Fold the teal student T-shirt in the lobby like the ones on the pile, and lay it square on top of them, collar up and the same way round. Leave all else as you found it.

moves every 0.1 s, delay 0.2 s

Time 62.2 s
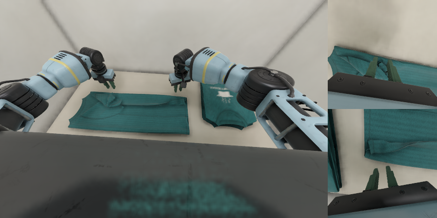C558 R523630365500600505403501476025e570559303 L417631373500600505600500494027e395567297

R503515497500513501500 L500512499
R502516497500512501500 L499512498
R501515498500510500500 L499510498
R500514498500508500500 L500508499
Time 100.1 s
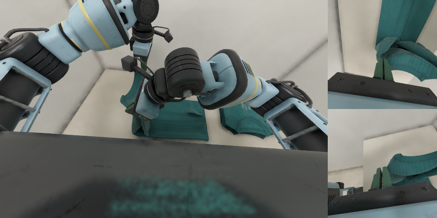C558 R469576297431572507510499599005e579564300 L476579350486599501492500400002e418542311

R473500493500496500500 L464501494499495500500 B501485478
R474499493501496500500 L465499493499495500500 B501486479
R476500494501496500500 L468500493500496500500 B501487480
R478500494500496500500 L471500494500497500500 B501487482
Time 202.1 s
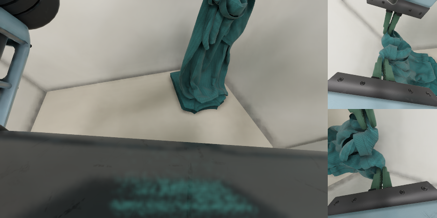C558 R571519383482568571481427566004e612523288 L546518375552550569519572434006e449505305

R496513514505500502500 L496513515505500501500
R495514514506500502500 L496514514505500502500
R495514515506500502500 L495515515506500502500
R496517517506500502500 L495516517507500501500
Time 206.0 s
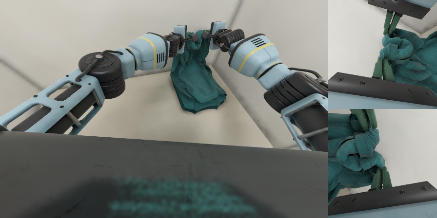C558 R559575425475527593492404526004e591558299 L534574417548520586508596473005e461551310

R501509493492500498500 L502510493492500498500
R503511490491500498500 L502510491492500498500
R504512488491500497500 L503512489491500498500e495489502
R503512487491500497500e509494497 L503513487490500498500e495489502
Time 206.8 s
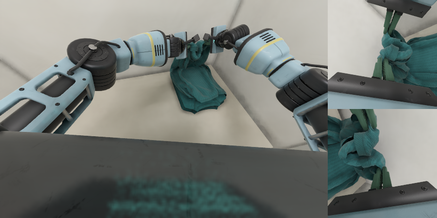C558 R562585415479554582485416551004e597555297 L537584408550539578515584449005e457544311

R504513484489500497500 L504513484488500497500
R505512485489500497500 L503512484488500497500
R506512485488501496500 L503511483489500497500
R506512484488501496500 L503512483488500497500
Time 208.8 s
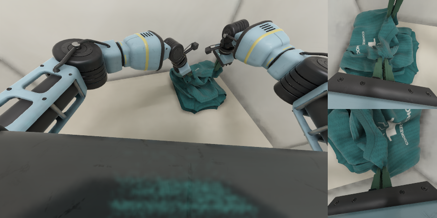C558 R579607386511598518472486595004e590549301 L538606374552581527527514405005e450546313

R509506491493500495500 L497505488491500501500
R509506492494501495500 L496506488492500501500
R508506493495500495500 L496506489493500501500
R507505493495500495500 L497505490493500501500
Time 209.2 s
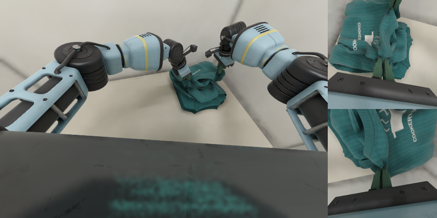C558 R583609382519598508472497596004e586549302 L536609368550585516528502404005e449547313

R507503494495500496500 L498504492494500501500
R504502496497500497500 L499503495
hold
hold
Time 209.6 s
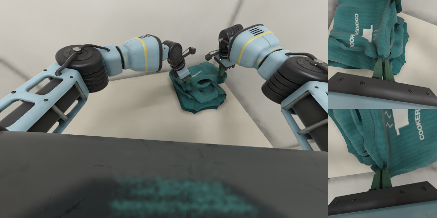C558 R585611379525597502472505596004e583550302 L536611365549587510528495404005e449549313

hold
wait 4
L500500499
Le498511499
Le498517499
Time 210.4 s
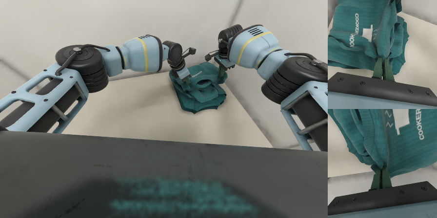C558 R585611379525597502472505596004e584550302 L535611365549587510528495404005e449549313

Le499517498
Le500516498
Le501515498
R500497502502500501500 L499497502501500500500
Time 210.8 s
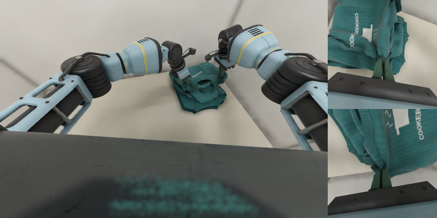C558 R585611379525597502472505596004e584550302 L535610365549587510528495404005e448556312

R499491506504500502500 L498491506504500501500
R498487508506500502500 L498486508506500502500
R496486508507500502500 L498486508507500502500
R497484509508500502500 L497485509508500502500
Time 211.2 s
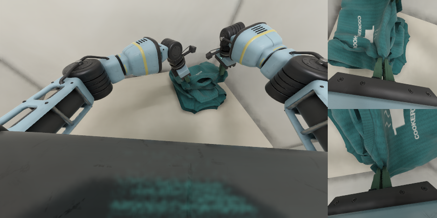C558 R585608381523597508472499596004e586548302 L535607367548587514528500404005e448556312

R497483510508500502500 L497483510508500502500
R497483511508500502500 L497482510508500503500
R496482511508500503500 L496482511508500503500
R497480511509500503500 L496481511509500502500
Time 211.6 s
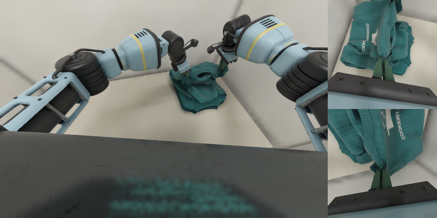C558 R583600386520596519472487595004e591545301 L534600371545586525527513405005e446551313

R498479511510500503500 L497479511510500502500
R497479511510500503500 L497478511510500503500
R497478512510500503500 L497478511510500503500
R496476513511500503500 L497477512510500503500
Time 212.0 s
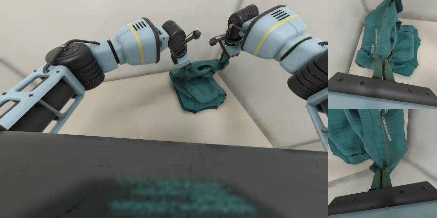C558 R582591391515593533473472592004e596542299 L532591376542583537527528408005e445546313

R496475512511500503500 L496476512511500503500
R496475512512500503500 L496475512512500504500
R496474513513500503500 L496473513513500504500
R497473514513500503500 L496472513513500504500
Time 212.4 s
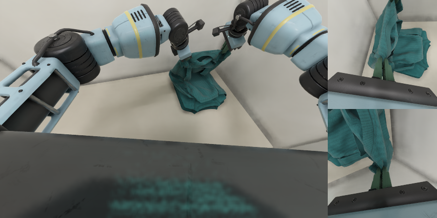C558 R580581396511587548475456586004e599539297 L530580381537578550525544414005e444540313

R496472514514500504500 L495471515514500504500
R495471514515501504500 L495471516515500504500e499483499
R495470514515501503500 L496470515515500504500
R496469513513501502500 L497469512513500503500
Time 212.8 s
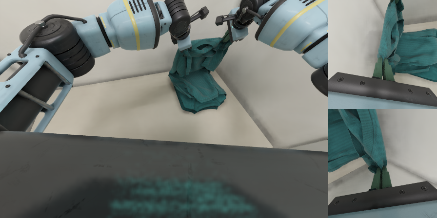C558 R579568402507576565479437575004e603537295 L528568388533568566521563425005e444533313

R498468510511501502500 L497469509510500502500
R498469505507501501500 L498469504506500502500
R500469501 L499468500
R501467496501501499500 L501468495
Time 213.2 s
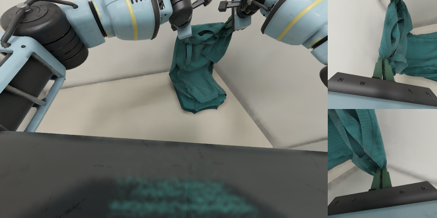C558 R577555406507565576481426565004e603534295 L527554392531558575518574435004e444528312

R503468491500501498500 L502468492e503481496
R504468487 L503468488e502480495
R505467485499501499500 L505468485499500499500e503481495
R505467484 L506469483498500499500
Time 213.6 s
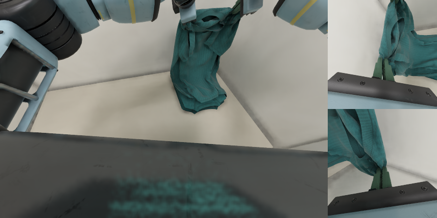C558 R578540403508564576481426564004e603527294 L528540389530558575518574435004e444520310

R504468483499501499500 L505468483
R504468483498501499500 L504467483499500500500
R504467483498500499500 L504468482498500500500
R504467481498500499500 L504466481497500499500
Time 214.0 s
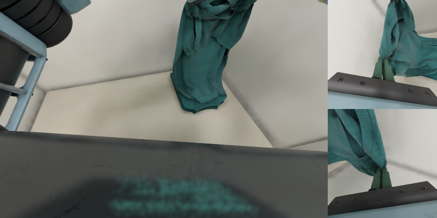C558 R580526396510565575481427566004e605520291 L530526381531560574519572434004e446512308

R505466479497500499500 L505465480497500499500
R505465479496500499500 L505465478497500499500
R505466479496500499500e497487497 L504465478496500499500e509478487
R504469480496500499500 L503467479496500499500
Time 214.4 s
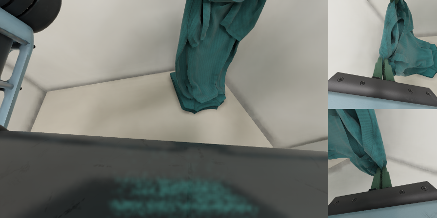C558 R582511387511569572479431569004e605512288 L532511372532563571520569430004e449505304

R504472482496501499500e494478491 L503471481497499499500
R501472485498501499500 L502473485498500499500
R499480488498500499500 L499480489
R493486491498500501500 L492485493499500501500
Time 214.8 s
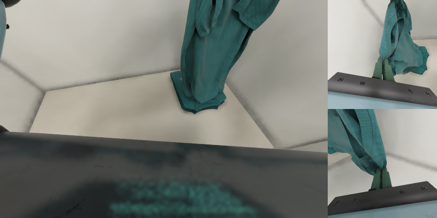C558 R584497378512572568479434573004e603503284 L533497363533566568521565427004e453496298

R486487490499500504500 L483487496499501502500
R477489487499500506500 L474488496499502503500
R470491483498499508500 L467491495499503504500
R467493482498499508500 L464493495499503505500
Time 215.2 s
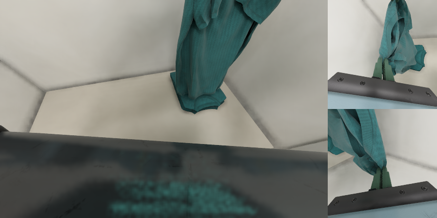C558 R578491373508574567482435574004e600499283 L527491360532568566518564425004e449493297

R468496484498500508500 L465495495499503504500e471496500
R470498485499500507500 L469498495499503504500
R473499486499500505500 L472499495500502503500
R476501487499501504500 L475501495500502502500
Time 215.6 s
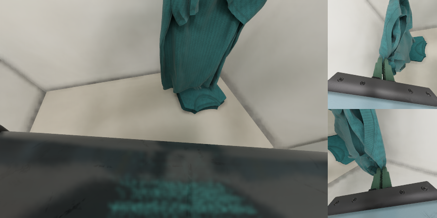C558 R564489366499576565489435575004e599498284 L512488359531570564510564424004e436493298

R476500488500501504500 L476500494500502502500
R477500488500500504500 L477501494499502502500
R478500488499500503500 L478501494499502502500
R479500489499501503500 L479500494500502502500
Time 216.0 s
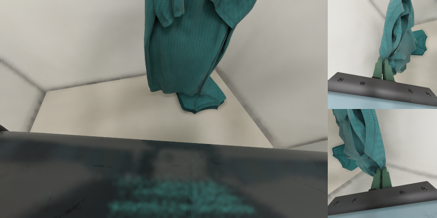C558 R553490361495576565494435576004e598498284 L501489356530572563506564424004e426494298

R479500489500501503500 L479499494
R481500489500500503500 L480500494500501501500e482499495
R482499490500500502500 L481500493500502502500
R483499491500501502500 L483500493
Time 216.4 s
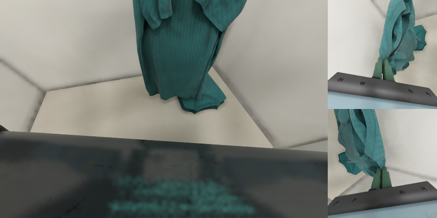C558 R544490356492576564497435576004e595497285 L492489354530572562504564424004e417495296

R483500491 L483501495499501501500
R484500492500500501500 L484500496
R485499493500500501500 L486499495500501500500
R490499495 L490499496
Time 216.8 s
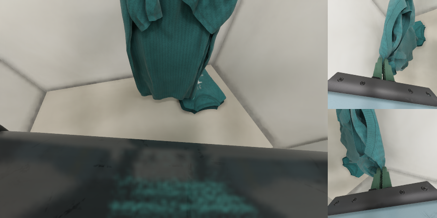C558 R536490352491576564499435576004e593496285 L484489351530573561501564423004e411497295

L495500498500501501500
R500500499
hold
hold
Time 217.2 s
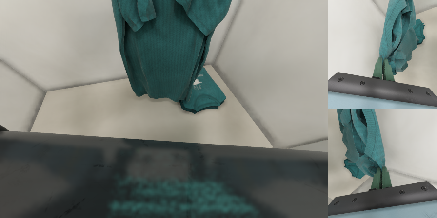C558 R534490351491576564499435576004e591495285 L481489350531573561500564423004e408497294

hold
L500499500 B495500502
B487499506
R500499498 B477498510
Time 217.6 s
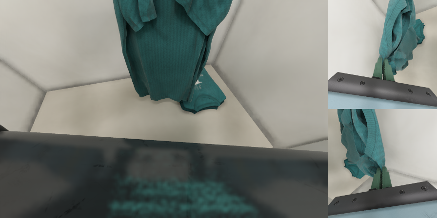C558 R534490351491576564499436576004e591495285 L482489350531573561500564423004e409497294

B468498514
B459498517
B452497520
B446496523
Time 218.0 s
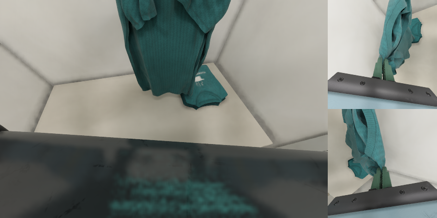C558 R534490351491576564499435576004e591495285 L482489350531573561500564423004e409497294

B441495526
B437495527
B435495528
B433495529
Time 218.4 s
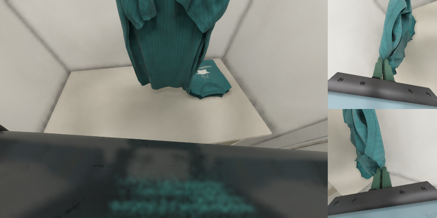C558 R534490351491576564499435576004e591495285 L482489350531573561500564423004e409497294

B433495530
B434495529
B436495527
B440495526
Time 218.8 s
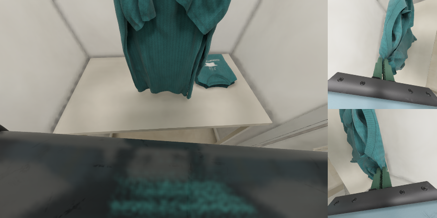C558 R534490351491576564499435576004e591495286 L482489350531573561500564423004e409497295

B445496524
B451497521
B459497518
B467497515
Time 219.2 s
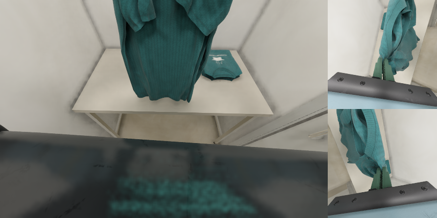C558 R534489351491576564499435576004e591495286 L482489350531573561500564423004e409497295

B475498511
B484499506
B493500503
hold
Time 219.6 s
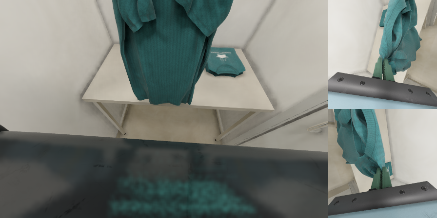C558 R534489351491576565499435576004e591495286 L482489350531573561500564423004e409497295

hold
hold
hold
hold
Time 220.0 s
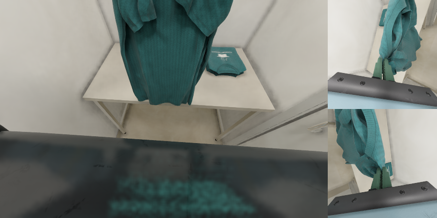C558 R534490351491576564499436576004e591495285 L482489350531573561500564423004e409497294

hold
hold
hold
hold
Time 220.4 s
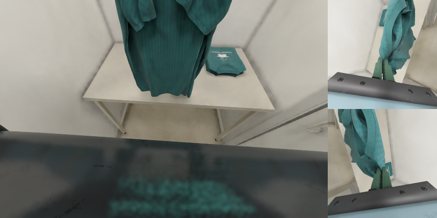C558 R534490351491576564499435576004e591495285 L482489350531573561500564423004e409497294

hold
hold
L500500500
hold
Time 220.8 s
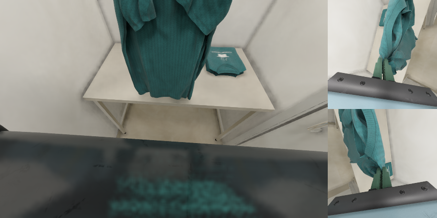C558 R534490351491576564499435576004e591495286 L482489350531573561500564423004e409497294

hold
hold
hold
hold
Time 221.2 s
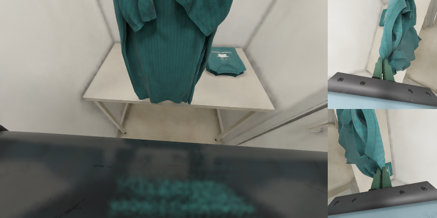C558 R534490351491576564499435576004e591495285 L482489350531573561500564423004e409497294

hold
hold
hold
hold
